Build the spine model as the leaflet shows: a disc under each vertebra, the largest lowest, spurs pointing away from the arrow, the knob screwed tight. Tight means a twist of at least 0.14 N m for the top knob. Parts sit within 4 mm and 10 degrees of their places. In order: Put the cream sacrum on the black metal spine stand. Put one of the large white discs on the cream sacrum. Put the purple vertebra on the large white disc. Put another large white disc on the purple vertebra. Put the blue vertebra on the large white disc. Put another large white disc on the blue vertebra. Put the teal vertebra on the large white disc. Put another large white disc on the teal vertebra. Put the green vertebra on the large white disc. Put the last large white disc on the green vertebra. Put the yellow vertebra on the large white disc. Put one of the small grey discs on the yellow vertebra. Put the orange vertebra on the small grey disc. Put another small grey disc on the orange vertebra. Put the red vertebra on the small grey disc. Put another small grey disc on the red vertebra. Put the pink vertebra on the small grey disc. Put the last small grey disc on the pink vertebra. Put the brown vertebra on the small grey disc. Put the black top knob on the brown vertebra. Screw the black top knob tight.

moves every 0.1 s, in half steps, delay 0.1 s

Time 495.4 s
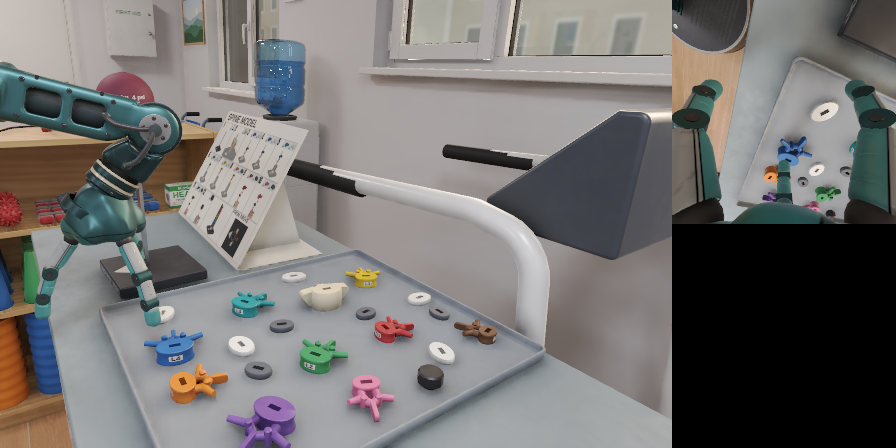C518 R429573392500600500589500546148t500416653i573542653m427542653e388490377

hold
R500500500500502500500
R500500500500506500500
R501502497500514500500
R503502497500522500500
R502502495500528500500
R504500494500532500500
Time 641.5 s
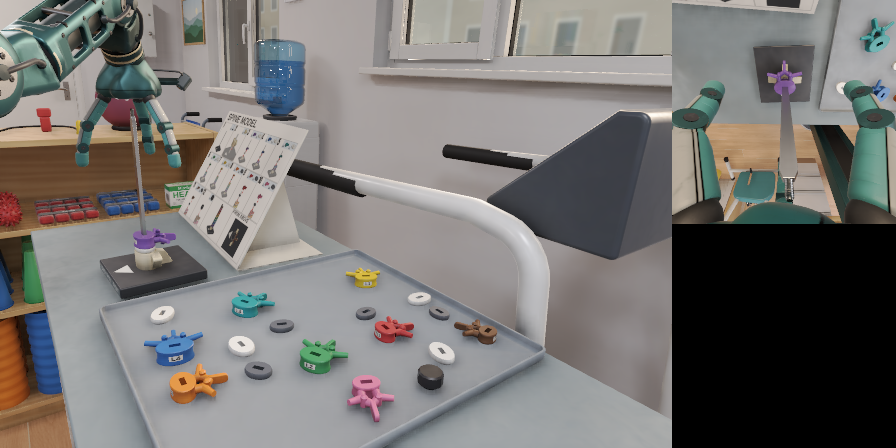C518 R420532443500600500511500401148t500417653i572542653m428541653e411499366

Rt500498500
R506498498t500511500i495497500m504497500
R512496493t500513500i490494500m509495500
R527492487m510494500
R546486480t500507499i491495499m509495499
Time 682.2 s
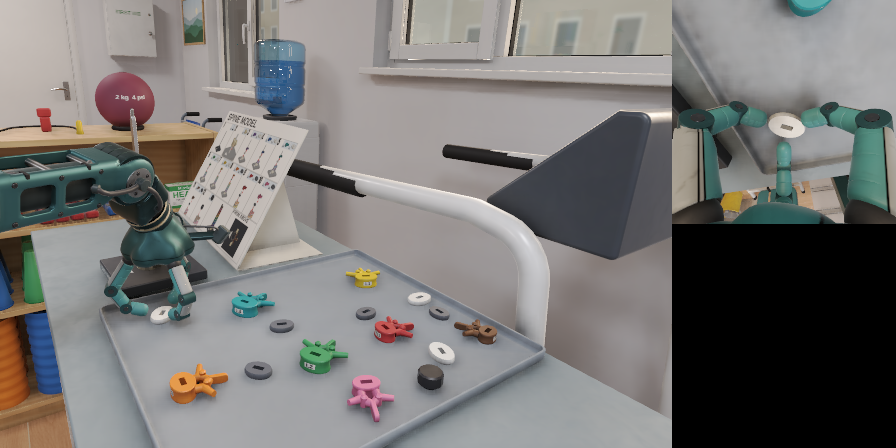C518 R441586405500600500483500402043t500470636i526515636m474515636e410517329

hold
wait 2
R500502500
hold
R500502500
R500502500
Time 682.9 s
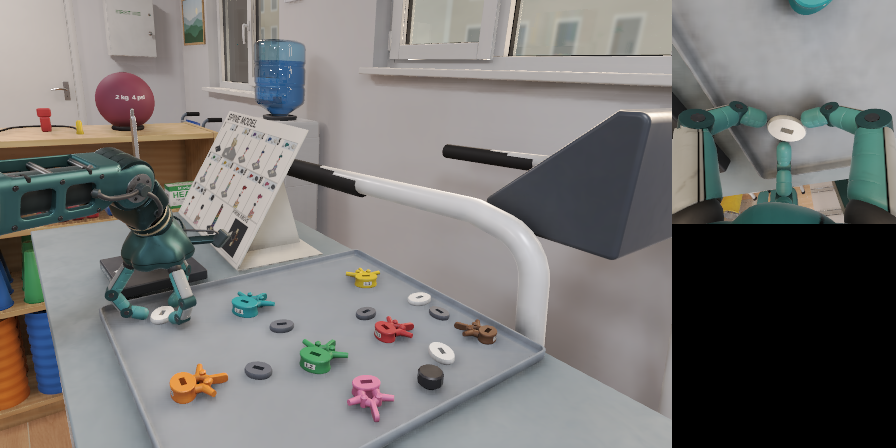C518 R441587405500600500483500402043t500470636i526515636m474515636e411517329

R500504500
hold
R500502500
R500504500
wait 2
Rt500505501i497498501m503498501
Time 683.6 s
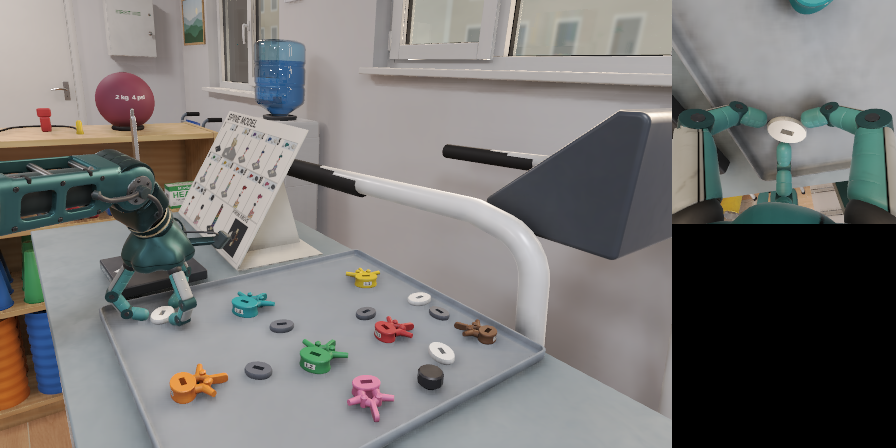C518 R441588405500600500483500402043t500470636i526515636m474515636e411517329

R500502500i496498501m504498501
Rt500505500
Rt500503500i496498500m504498500
Rt500499500i499500500m501500500
Rt500500499i497498499m503498499
Ri497498498m503498498
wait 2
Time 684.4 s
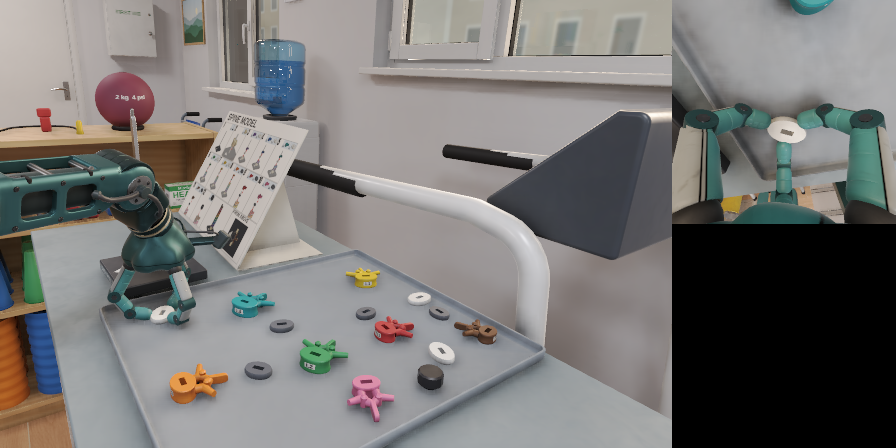C518 R441588406500600500483500402034t500475636i522513636m478513636e411517329

hold
Rm502499499
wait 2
R500490500
R500478500i498498499
R501454502m502498499
R501434502i498498499
R497416503500498500500i498498499
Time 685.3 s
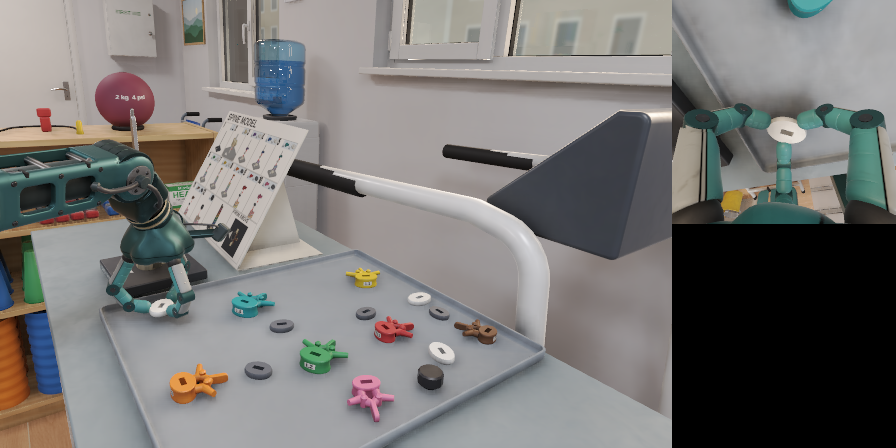C518 R441583406500600500483500402034t500475636i522513636m478513636e410517328

R496408506i498498499m502498499
R494406513498494501500i498498499m502498499
R492404518498492501500i498498499m502498499
R489404521500490500500i498498499m502498499
R488406524500490500500i498498499m502498499
